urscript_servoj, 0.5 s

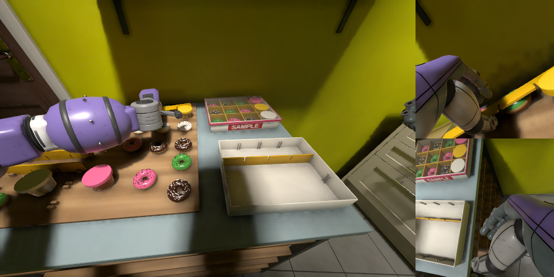R joints 140 84 -72 75 -62 111 -149, 411 -440 181, -41 68 -61, 81 -3 -59, 39, tips 15 20 124, 21 74 125, 4 74 125, -12 75 122. L joints 124 36 -96 94 8 -71 94, 747 166 46, 61 16 -77, -75 -19 -63, 30, tips 15 -24 124, 24 -69 126, 6 -69 126, -10 -40 66. Torso joints 230. Base. Camera 222 -6 320, 76 -5 -65, -7 -100 0
servoj([2.4421, 1.4733, -1.2637, 1.3024, -1.0794, 1.9346, -2.5931]) # right
rq_move(151) # right
set_thumb([0.015, 0.020, 0.124]) # right
set_index([0.021, 0.074, 0.125]) # right
set_middle([0.004, 0.074, 0.125]) # right
set_ring([-0.012, 0.075, 0.122]) # right
servoj([2.1576, 0.6368, -1.6717, 1.6359, 0.1336, -1.2382, 1.6397]) # left
rq_move(175) # left
set_thumb([0.015, -0.024, 0.124]) # left
set_index([0.024, -0.069, 0.126]) # left
set_middle([0.006, -0.069, 0.126]) # left
set_ring([-0.010, -0.040, 0.066]) # left
set_torso([0.230])
set_base([0.000, 0.000, 0.0000])

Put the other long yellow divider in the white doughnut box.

servoj([2.4441, 1.4727, -1.2623, 1.3016, -1.0797, 1.9370, -2.5917]) # right
set_thumb([0.015, 0.020, 0.125]) # right
servoj([2.1526, 0.6313, -1.6834, 1.6077, 0.1241, -1.2063, 1.6497]) # left
set_index([0.024, -0.069, 0.125]) # left
